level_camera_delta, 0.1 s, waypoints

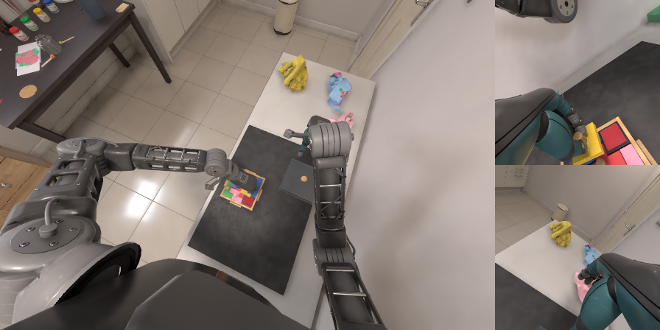R 201 513 260, 0 100 0, 41 0 91, 96, tips 15 -12 123, 21 106 124, 4 106 125, -13 107 122. L -3 710 123, 5 100 -2, -93 6 35, 6, tips 16 -37 125, 24 -59 125, 6 -58 126, -10 -43 57. Camera 823, 0 95 31, 100 0 0

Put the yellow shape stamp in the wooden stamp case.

R500500500500500500500 L520507546501505500494t500493498i499504499m500504498r500501500
